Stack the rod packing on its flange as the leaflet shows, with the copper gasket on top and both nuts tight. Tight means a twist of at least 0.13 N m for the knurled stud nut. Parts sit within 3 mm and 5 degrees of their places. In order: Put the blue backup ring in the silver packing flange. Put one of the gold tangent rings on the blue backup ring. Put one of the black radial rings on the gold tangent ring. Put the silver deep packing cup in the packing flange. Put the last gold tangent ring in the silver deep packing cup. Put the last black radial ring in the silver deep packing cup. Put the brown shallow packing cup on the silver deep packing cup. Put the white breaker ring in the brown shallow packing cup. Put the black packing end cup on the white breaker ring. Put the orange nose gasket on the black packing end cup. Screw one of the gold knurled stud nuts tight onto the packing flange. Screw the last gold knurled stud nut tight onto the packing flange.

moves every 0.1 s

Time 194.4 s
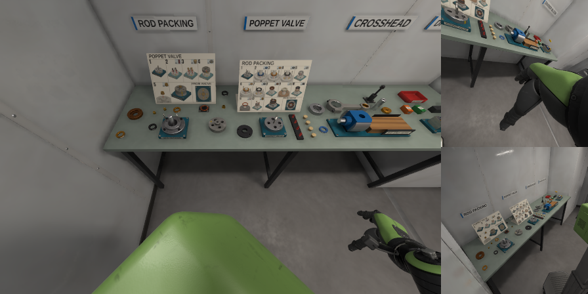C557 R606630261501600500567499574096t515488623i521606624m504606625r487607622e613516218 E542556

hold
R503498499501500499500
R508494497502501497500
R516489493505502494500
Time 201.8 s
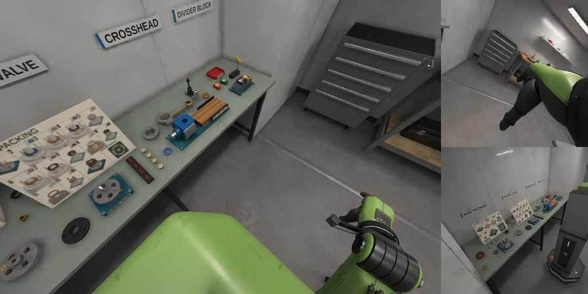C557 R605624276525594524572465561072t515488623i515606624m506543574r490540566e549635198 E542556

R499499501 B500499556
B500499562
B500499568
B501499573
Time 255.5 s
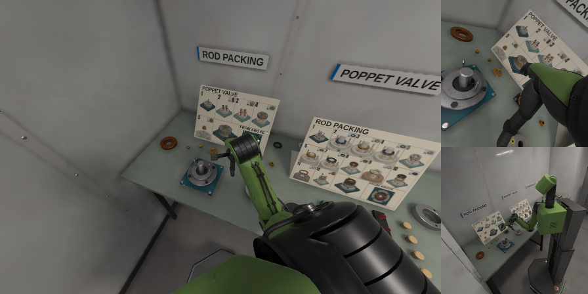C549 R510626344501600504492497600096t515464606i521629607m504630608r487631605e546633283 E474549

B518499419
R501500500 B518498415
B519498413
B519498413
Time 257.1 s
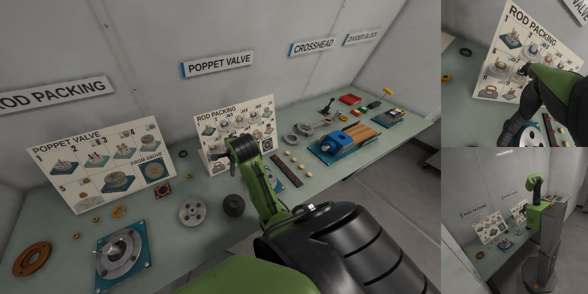C549 R510626344501600504492497600096t515464606i521629607m504630608r487631605e546633283 E474549

B504499482
B502499491
hold
hold
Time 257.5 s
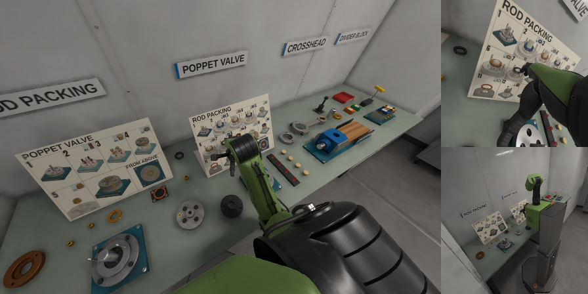C549 R510626344501600503492497600096t515464606i521629607m504630608r487631605e546633283 E474549

R497492505502497499500t500504505i500494505m500494505r500494505 B500500500
R495481511505495498500t500512510i500488510m500488510r500488510
R493468522509492496500m500488510r500488510
R493458530513490494500t500510506i500489508m500488508r500488509
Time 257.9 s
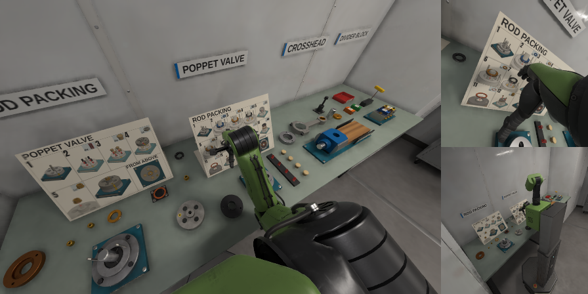C549 R508617350504599513484488598096t515474615i521618616m504618618r488619615e543631289 E474549

R496452536514491493500t500506503i500495503m500495503r500494504
R501451538512494493500t500504502i500495503m500496502r500496502
R506454541510497493500t500503502i500497502m500498501
R511457543508500493500i500499501m500499501
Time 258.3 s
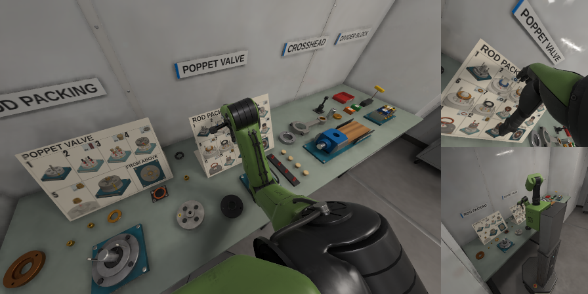C549 R509597367512595529474475593096t515480619i521612620m504613621r488614618e539621305 E474549

R517461545506504495500t500506502i500492503m500495502
R523463545504507496500t500498499i500499500m500500501
R529466544502510498500t500504501i500497501m500499500
R534470543500512499500t500514503i500493502m500496500
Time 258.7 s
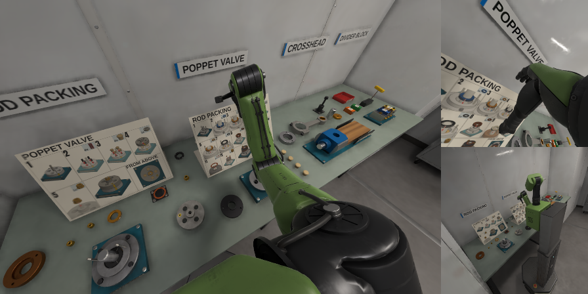C549 R519583385520593530483473595096t515484620i521609622m504611622r488613618e541607320 E474549

R540476542499515501500t500502501i500502500m499500500
R545481541498517503500t500504501i500501500m500499500
R550487536498519505500t500491498i500506498m500504500
R554493532497520506500
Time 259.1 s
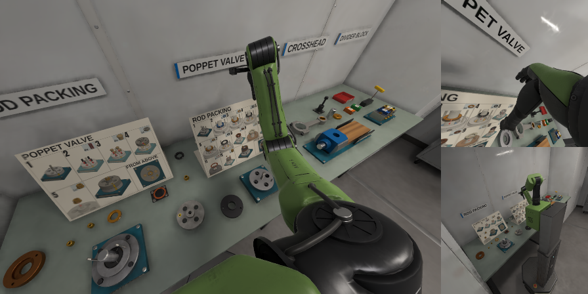C549 R537575401521595521508476597096t515486621i521610621m504611623r488613618e548593328 E474549

R558501529497522507500
R560507526496523509500
R561515520496524509500
R561522514497525509500
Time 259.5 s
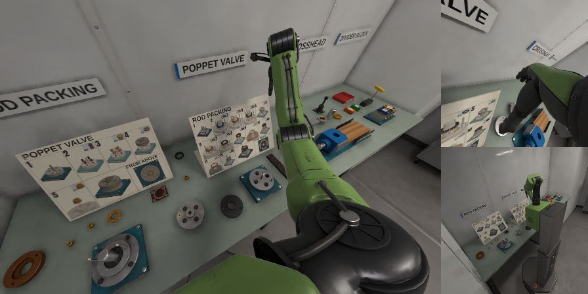C549 R561579411515599509541486590096t515482620i521611621m504613623r488613618e558584330 E474549

R557529509497525509500
R554533505497525509500
R550539501498525507500
R546544497499524505500
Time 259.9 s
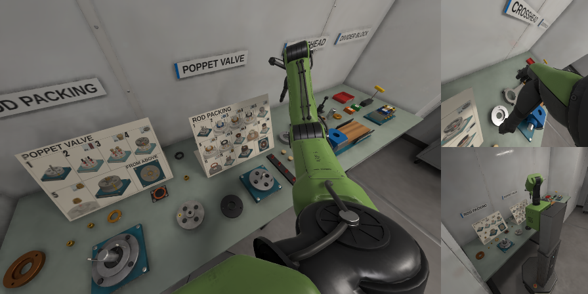C549 R580591413505600502567495574096t515482620i521611621m504613623r488613618e566581329 E474549

R540549493499523504500
R533551491499520503500
R524549490499516501500
R515543490500512500500
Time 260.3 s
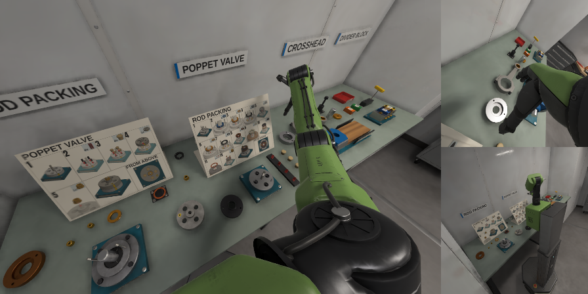C549 R595613409501600499587500550096t515482620i521611621m504613623r488613618e571585325 E474549

R508531492500508499500
R504520494500504499500
R501509497
R500503499500501500500
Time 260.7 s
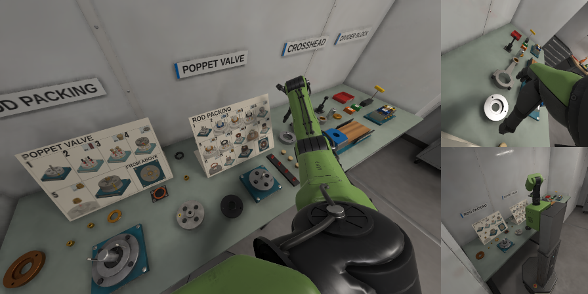C549 R597620408502600499589499545096t515482620i521611621m504613623r488613618e572589322 E474549

hold
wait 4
R499499499
hold
hold
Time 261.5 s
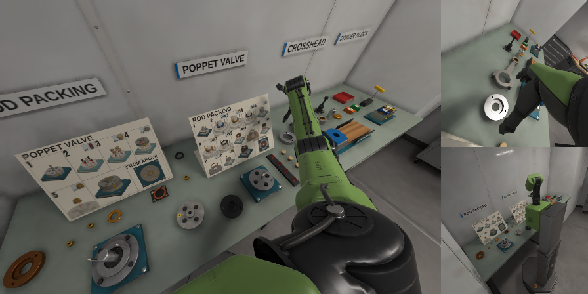C549 R597620407502600499590499545096t515482620i521611621m504613623r488613618e572589322 E474549

hold
R500502500
R500508500e500508500
R500514500e500515500
R500515500e500516500
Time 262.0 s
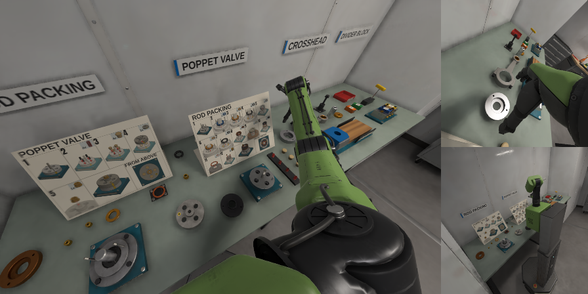C549 R597620407502600499589499545096t515482620i521611621m504613623r488613618e572588322 E474549

R500508500e500509500
hold
hold
hold
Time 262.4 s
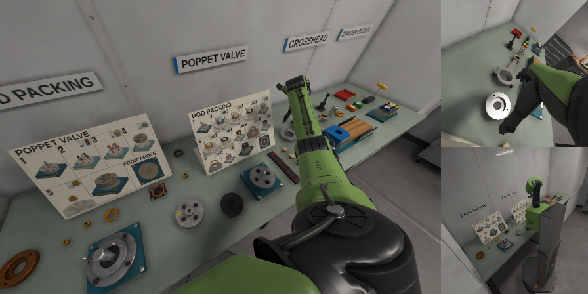C549 R597620407502600499590499545096t515482620i521611621m504613623r488613618e572589322 E474549

hold
R500505501
R500511502
R499525502500499500500
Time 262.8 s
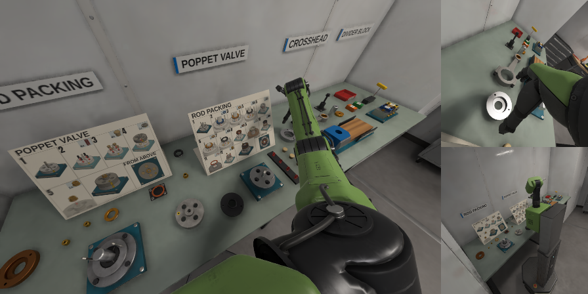C549 R597623408501600499589499545096t515482620i521611621m504613623r488613618e572590322 E474549

R499537501
R499541499500499500500
R500534499
R500524499500499500500
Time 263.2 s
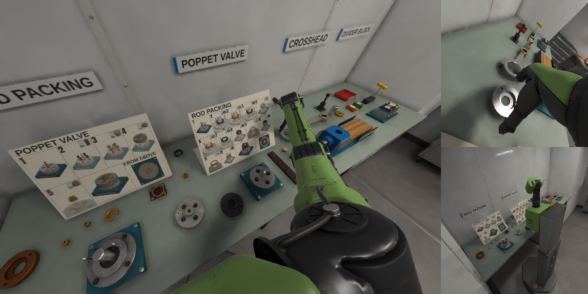C549 R597638407501600499589499546096t515482620i521611621m504613623r488613618e571594320 E474549

R500515499500499500500
R500506500
hold
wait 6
R504502501
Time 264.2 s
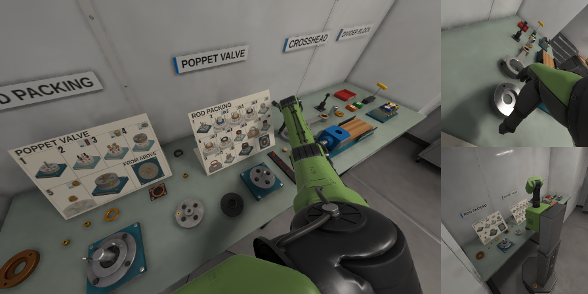C549 R597641407501600499588499547096t515482620i521611621m504613623r488613618e570595320 E474549

R507506502500499500500
R509512502
R508516502501499500500
R505516501501498500500
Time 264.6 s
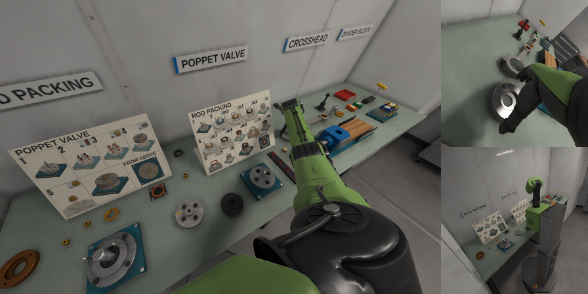C549 R600645408501600499588499548096t515482620i521611621m504613623r488613618e570595321 E474549

R502514500
R500510499500499500500
R499507499500499500500
hold
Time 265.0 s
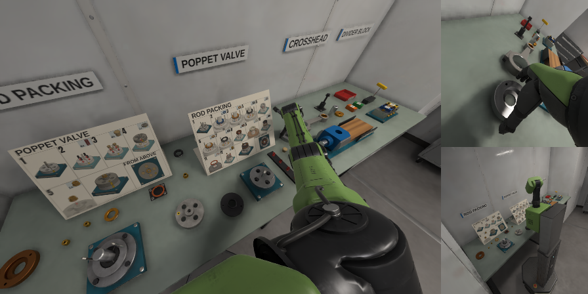C549 R601650408501600500587499550096t515482620i521611621m504613623r488613618e569595320 E474549

hold
hold
R499500499t500504502i500496502m500494502r500496502
Rt500505503i500496503m500494503r500495503
Ri500496503m500494503
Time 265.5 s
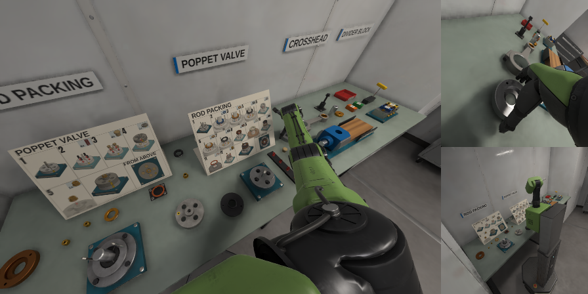C549 R601650408501600500587499550096t515485621i521609622m504608624r488610620e569596320 E474549

R499500500t500504502i500495502m500495501r500496502
Rt500506502i500494502m500495500r500495501
Ri500494501m500496500r500495501
Ri500501500m500495500r500494500
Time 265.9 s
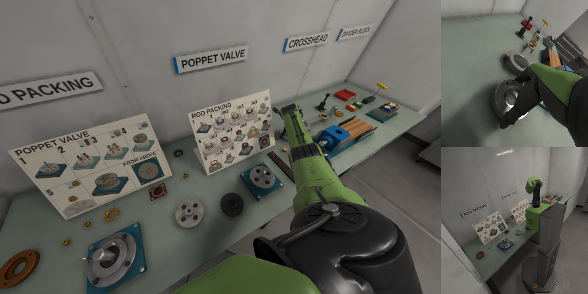C549 R600650408501600500587499550096t515490624i521602625m504602625r488605621e569596320 E474549

Rt500504501m500495500r500495500
Rt499500500m500495500r500495500
Rt500507502i500496501m500498500r500496500
Rt500521503i500488503m500494500
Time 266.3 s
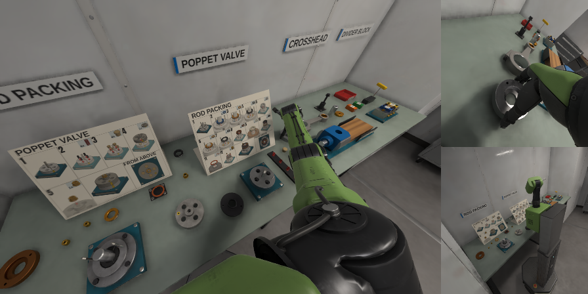C549 R600650408501600500587499550095t515491624i521603625m504600625r488598621e569596320 E474549

Rt501535503i500481504m500490501
Rt501537502i499480503m500489500
Ri499480503m500488500
hold
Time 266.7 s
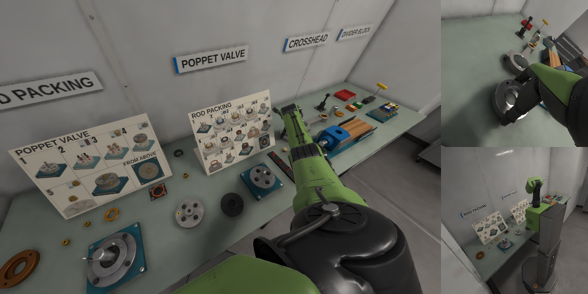C549 R600650408501600500587499550091t515495625i521601626m504600625r488597621e569596320 E474549

Rm501487500
Rt502535501
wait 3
R500501500
hold
hold
R500498500
R500494500500501500500
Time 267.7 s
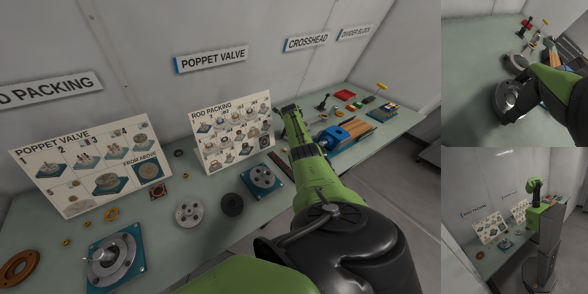C549 R600650408501600499587499550090t515495625i522601626m504600625r488597621e569596320 E474549

R500486500500502500500i498480503
R499476500
R496462501501502499500
R494456500500502500500t501533499i499484502m500490500r500498500
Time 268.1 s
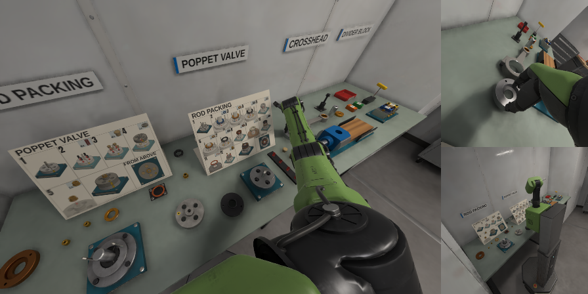C549 R600639409502600500588498547044t516526627i520582629m505588625r488597621e571595321 E474549

R491452501500502500500t501518494i500488498m500491499r500494500
R501503501500500500500t501523488i501477493m500478497r500486500
Rt501521489i501478492m500478497r500479500
Rt501518491i500481493m500478497r500475500
